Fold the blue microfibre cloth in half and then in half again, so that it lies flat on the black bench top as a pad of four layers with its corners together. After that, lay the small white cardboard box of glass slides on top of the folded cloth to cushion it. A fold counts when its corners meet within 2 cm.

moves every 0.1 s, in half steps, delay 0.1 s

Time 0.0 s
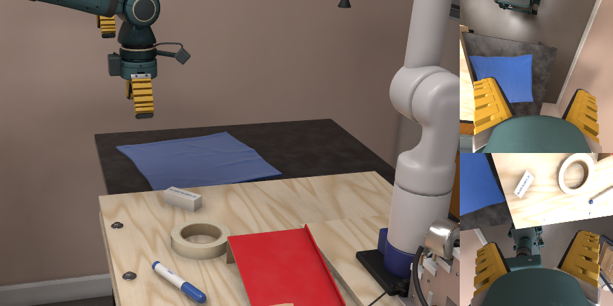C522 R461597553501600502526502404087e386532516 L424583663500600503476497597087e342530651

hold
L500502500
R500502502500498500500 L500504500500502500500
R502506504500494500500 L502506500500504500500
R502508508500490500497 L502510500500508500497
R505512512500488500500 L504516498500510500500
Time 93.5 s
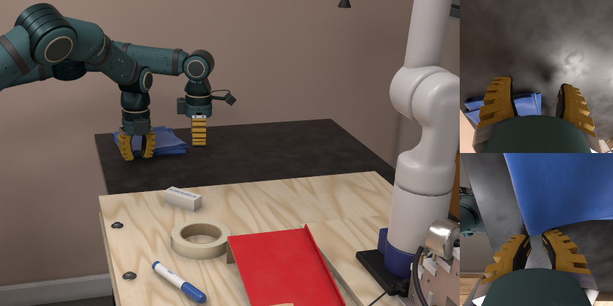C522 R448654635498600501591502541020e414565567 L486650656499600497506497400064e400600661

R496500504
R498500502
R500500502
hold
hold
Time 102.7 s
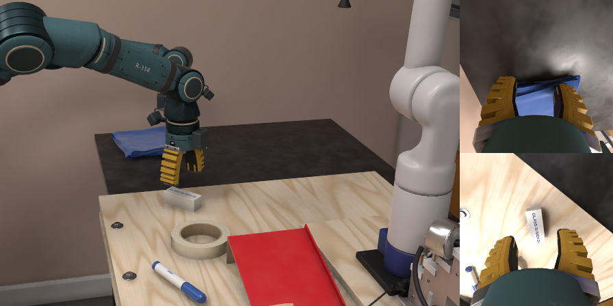C522 R481637567498600499554501584059e417557520 L472652672500599490506490401056e386598680

L500504500
L500506500
L500506500
L500506500
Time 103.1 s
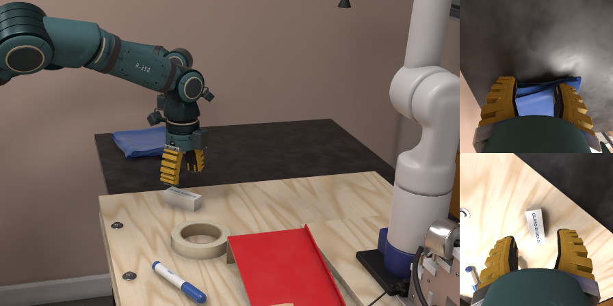C522 R481637567498600499554501584059e417557520 L472653672500599490507490401056e386598680

L500506500
L500506500
L500506500
L498506500
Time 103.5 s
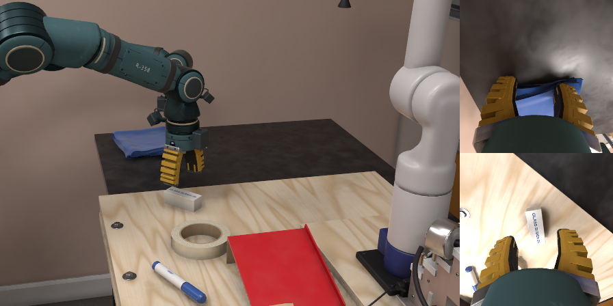C522 R481637567498600499554501584059e417557520 L472654672500599490507490401056e386599680

L498506500
L500508500
L500508500
L500500500
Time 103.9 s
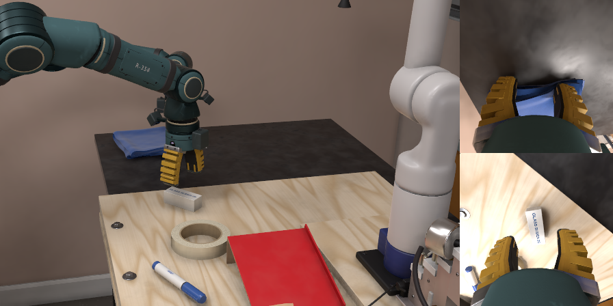C522 R481637567498600499554501584059e417557520 L472655672500599490507490401056e386599680

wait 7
L500502500500500500505
hold
hold
hold
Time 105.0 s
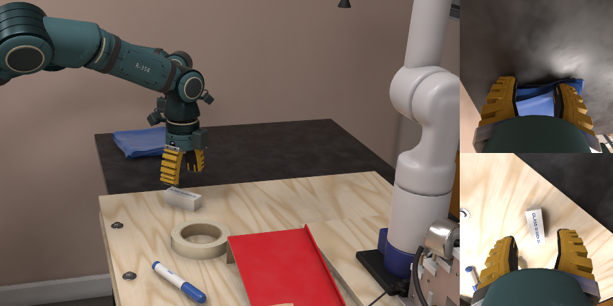C522 R481637567498600499554501584059e417557520 L472655672500599489507489401056e386599680

L502502496502500500506
hold
L502502496500500500500
hold
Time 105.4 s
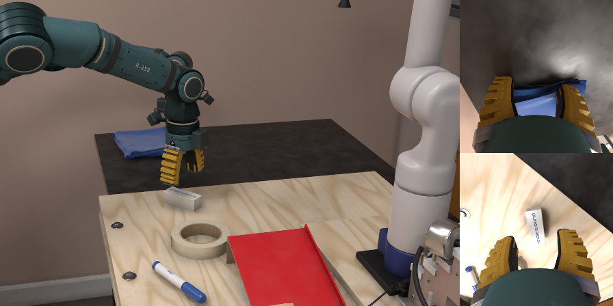C522 R481637567498600499554501584059e417557520 L472655671500599490507490401063e386599680

L500502500
L500502500
hold
L500504500
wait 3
L500502498
L502502496
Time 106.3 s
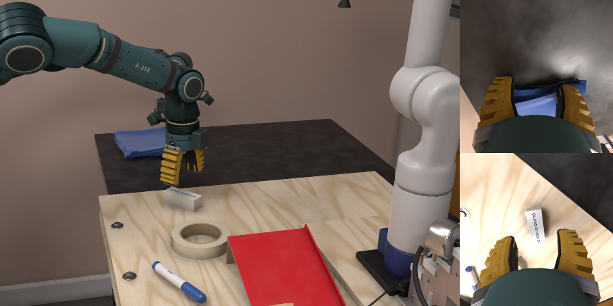C522 R481637567498600499554501584059e417557520 L472655671500599490507490401063e386599680

L502504496
hold
L500502498
hold
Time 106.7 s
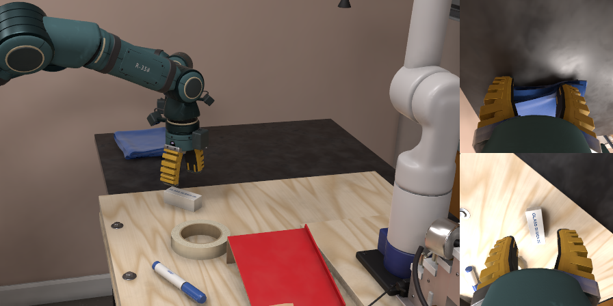C522 R481637567498600499554501584059e417557520 L472655670500599490507490401063e386599680

hold
L500502500498500500500
hold
L500502500496500500500
hold
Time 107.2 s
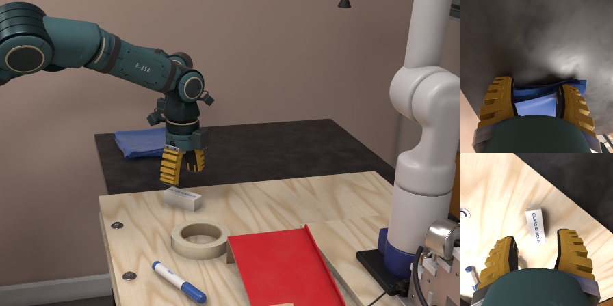C522 R481637567498600499554501584059e417557520 L472655670500599488507488401063e386599680

L500502500496500500500
L502502500496500498500
L502502502496500498500
L500502502496500500500
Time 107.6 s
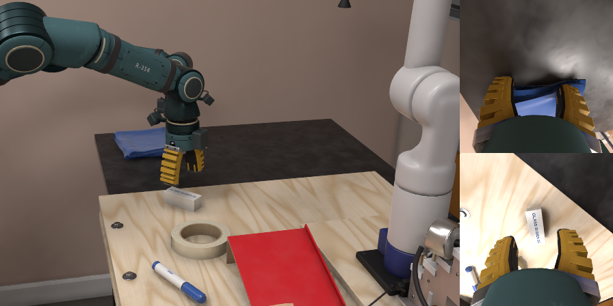C522 R481637567498600499554501584059e417557520 L472655670500599485506485401063e386600680

hold
L500502500
hold
hold
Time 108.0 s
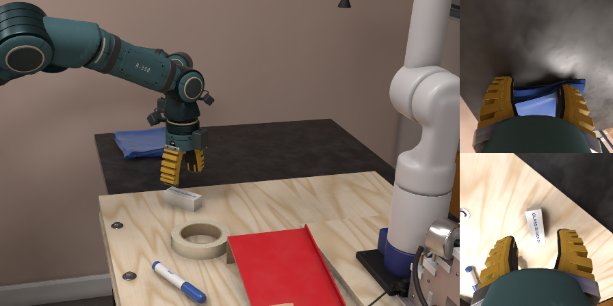C522 R481637567498600499554501584059e417557520 L472655671500599484506484401063e386600680

hold
L500502500500500500506
hold
hold
L502500498500498500494
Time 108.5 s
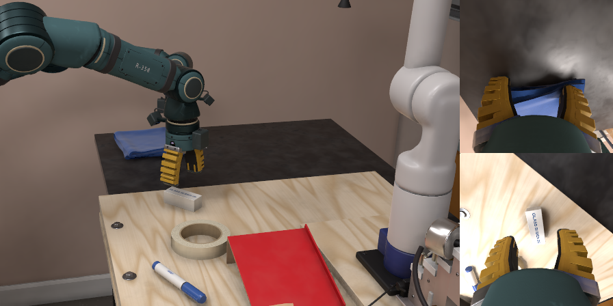C522 R481637567498600499554501584059e417557520 L472655670500599484506484401070e386600680

L502500496
hold
L500502498500500498509
L500502496
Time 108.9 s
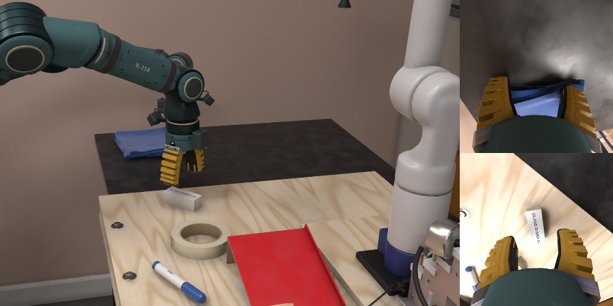C522 R481637567498600499554501584059e417557520 L472655670500599484507484401066e386600680

L500502496
hold
hold
hold
hold
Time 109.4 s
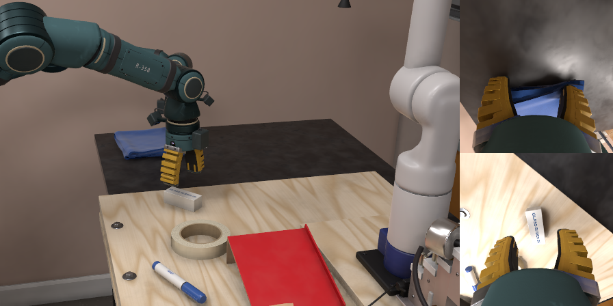C522 R481637567498600499554501584059e417557520 L472655669501599484507484401070e386600680

hold
L500498500
L502496500
L502492500
L502488498
L502482498
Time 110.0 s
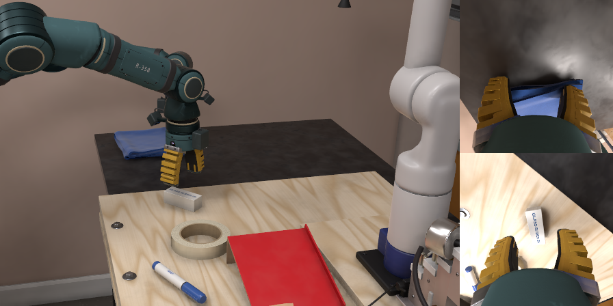C522 R481637567498600499554501584059e417557520 L472654669501599484507484402070e386599680

L504478496502498502500
L508478494
L509480491504498500500
L511484491504498500500
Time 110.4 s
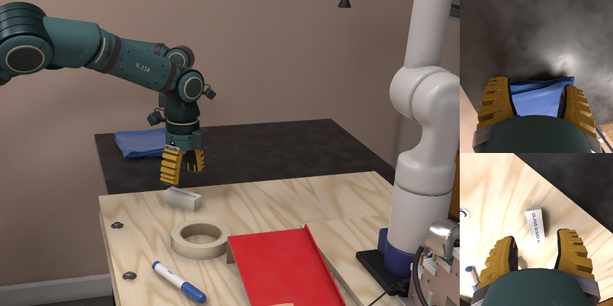C522 R481637567498600499554501584059e417557520 L474649668500599486508486401070e387597678

L513486489504498502500
L515488487504498502500
L513492489504498502500
L513492487504496500500
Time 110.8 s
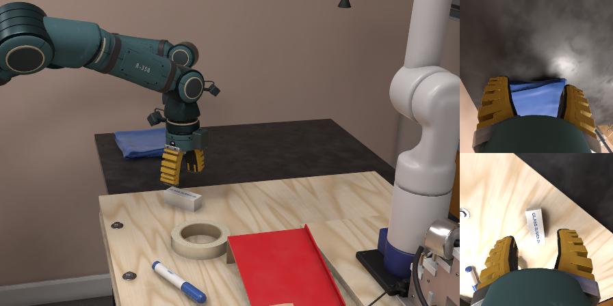C522 R481637567498600499554501584059e417557520 L477647665499599489510489401070e390596674

L513494487506496500500
L517496483506498500500
L515498485506496502500
L513498487506496502500
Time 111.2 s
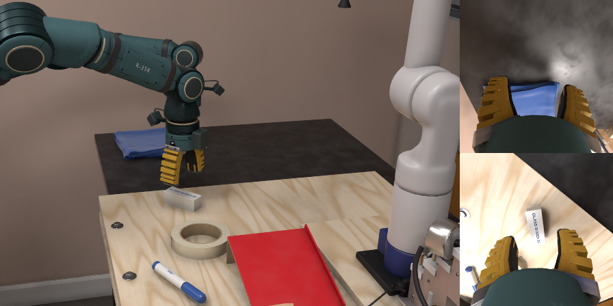C522 R481637567498600499554501584059e417557520 L480646662500600493513493401070e394595670

L513500487504496502500
L511502487504498500500
L507502492504498500500
L506500496
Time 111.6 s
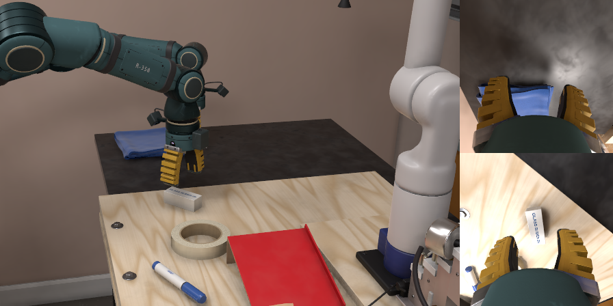C522 R481637567498600499554501584059e417557520 L482646660499600496515496401070e396595666

L504500496
hold
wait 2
R500502500 L500498502500498500504
R500504500 L500496502500498500503
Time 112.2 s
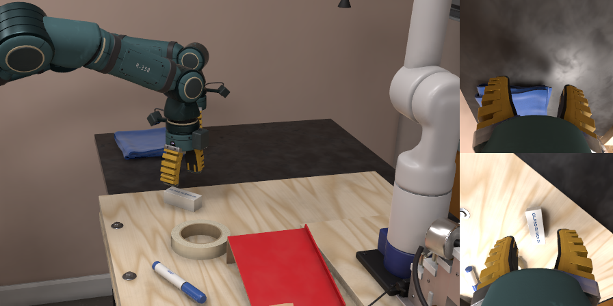C522 R481637567498600499554501584059e417557520 L482646659499600496515496401070e397595665

R500506500 L500494502500496500500
R500508500500500500497 L498490502500494500500
R500512500500500500507 L496484504502490500500
R500514500 L492480506502488500500
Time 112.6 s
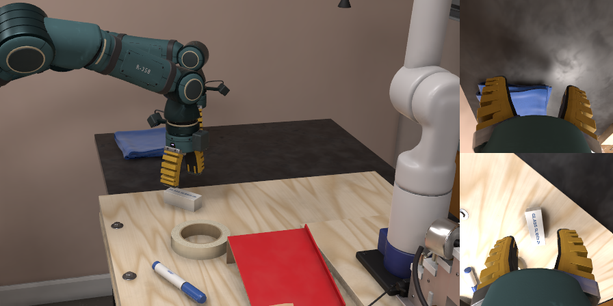C522 R481639567498600499554501584059e418558520 L482644660499600496519496402074e396594665

R500516500 L491478511500486500500
R500516500500500500507 L489474515500486500504
R500516500 L485470517500484500500
R500516500 L479468517500480502506e481486519
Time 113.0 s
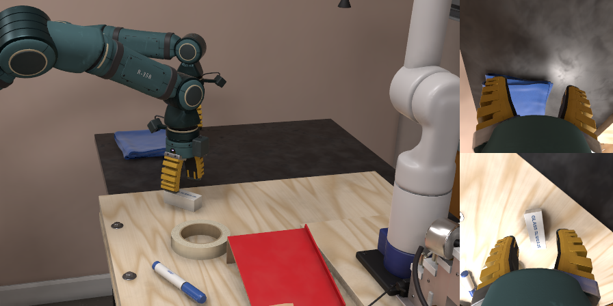C522 R481642567498600499554501584057e419559521 L480639663500600497529497404074e394590668

R500516500 L475468522500478502500e477484523
R500514502500500500505 L474472526500480500500e473480524
R500516502 L472472528500480500500
R502516500 L470472528500480500503
